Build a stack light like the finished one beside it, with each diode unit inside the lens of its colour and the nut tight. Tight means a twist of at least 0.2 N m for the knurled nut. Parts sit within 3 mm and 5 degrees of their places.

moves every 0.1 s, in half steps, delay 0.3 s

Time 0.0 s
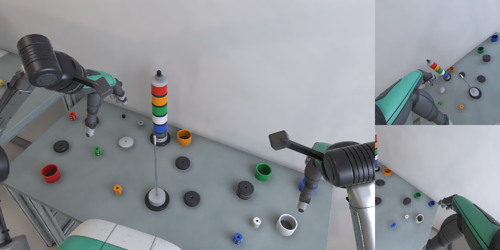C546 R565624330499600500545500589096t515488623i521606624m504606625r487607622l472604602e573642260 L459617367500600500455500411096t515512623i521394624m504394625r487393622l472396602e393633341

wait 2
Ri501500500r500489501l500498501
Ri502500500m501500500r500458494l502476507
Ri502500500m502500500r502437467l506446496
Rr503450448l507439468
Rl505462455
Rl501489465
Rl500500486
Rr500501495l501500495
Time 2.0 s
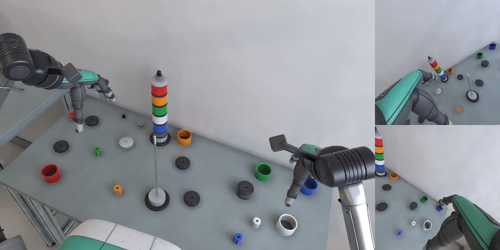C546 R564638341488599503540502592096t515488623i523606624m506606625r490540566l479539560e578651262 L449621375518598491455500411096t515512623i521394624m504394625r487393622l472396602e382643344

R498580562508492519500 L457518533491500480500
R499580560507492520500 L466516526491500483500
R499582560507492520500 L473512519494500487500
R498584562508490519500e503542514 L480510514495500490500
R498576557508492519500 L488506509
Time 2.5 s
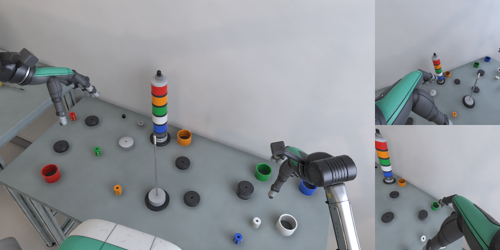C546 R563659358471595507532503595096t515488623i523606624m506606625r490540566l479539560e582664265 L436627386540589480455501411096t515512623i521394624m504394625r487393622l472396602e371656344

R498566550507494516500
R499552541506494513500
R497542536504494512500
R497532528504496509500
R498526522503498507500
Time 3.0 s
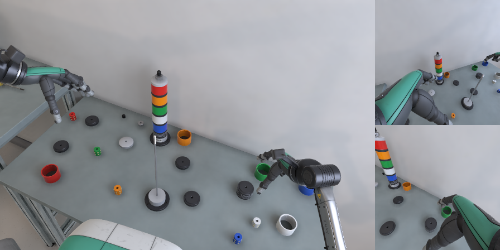C546 R562677372456589509524502597096t515488623i523606624m506606625r490540566l479539560e582675269 L432630389547585476455500411096t515512623i521394624m504394625r487393622l472396602e369660344

R500516512
hold
L498498499501500498500
hold
Ri500498501
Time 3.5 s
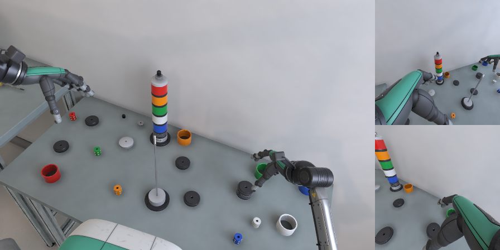C546 R561687380448585510520501598096t515488623i523606624m506606625r490540566l479539560e581680273 L432630389547585477455500411096t515512623i521394624m504394625r487393622l472396602e369660344

R499506502t500506501i500492501m500494500 L501500498
R500516504t500511501m500488500
R498530508t500508501
R497540510t500506500i501496500m500495500
R498552511t500505501i500497500l500500499
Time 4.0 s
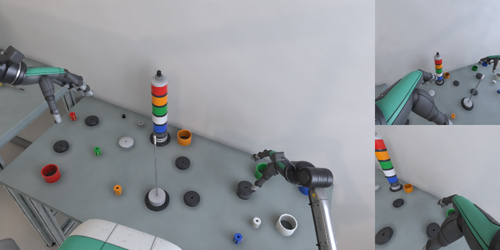C546 R561688381448585510520500598096t515489623i523602625m506605625r490540566l479539560e581680273 L432630389547585477455501411096t515512623i521394624m504394625r487393622l472396602e368660344

R500564512t500513501i500493501m500495500r500500497l500500498
R501566510t500503500i500499500m500498500r500500499l500500499
R499560506t500497499m501500500r500500501l500500501
R499548502l500500501
R500540500m500501500
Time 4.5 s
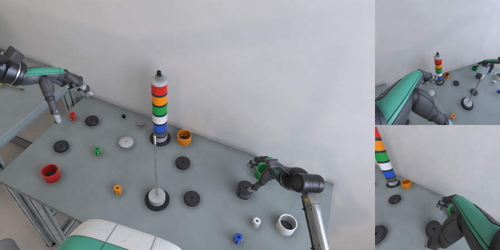C546 R561700383448585510520501598076t515503625i523594626m506594625r490540566l479539559e581685273 L432630389547585477455501411096t515512623i521394624m504394625r487393622l472396602e368660343

R500532500
R499524497
R499514497
hold
hold
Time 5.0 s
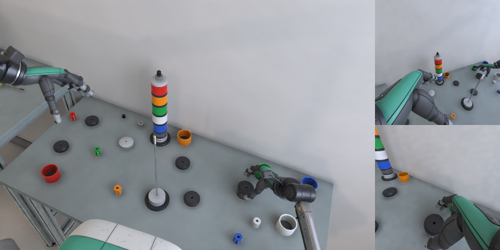C546 R561712384448585510520500598078t515500624i524594626m506594625r490540566l479539560e581690272 L432630389547585477455501411096t515512623i521394624m504394625r487393622l472396602e368660343

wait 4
R498498499
hold
hold
Rt500502500
Rt500506500i500496500m500495500
Rt500506500
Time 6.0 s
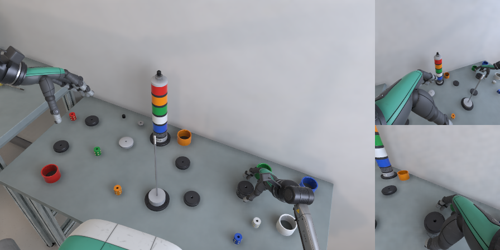C546 R561714384448585510520500598079t515500624i524594626m506594625r490540566l479539560e581691272 L432630389547585477455501411096t515512623i521394624m504394625r487393622l472396602e368660343

Rt500506500i500496500m500495500
R500498500t500505500i500495500m500495500
Rt500505500m500495500
Rt500505500i500495500m500495500
Rt500505500i500495500m500495500
Rt500504500i500495500m500495500
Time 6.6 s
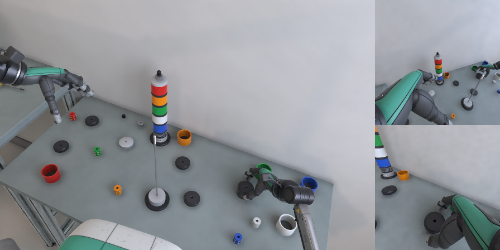C546 R561714384448585510520500598063t515509624i524587625m506586625r490540566l479539560e581691272 L432630389547585477455501411096t515512623i521394624m504394625r487393622l472396602e368660343

Rt500504500i500495500m500495500
Rt500499500i500495500m501500500
Ri500499500
Rt500508500i500498500m500496499r500500499l500500499
Rt501517498i499494499m499492498r500500497l501500497
Rt501522497i499491499m499490498
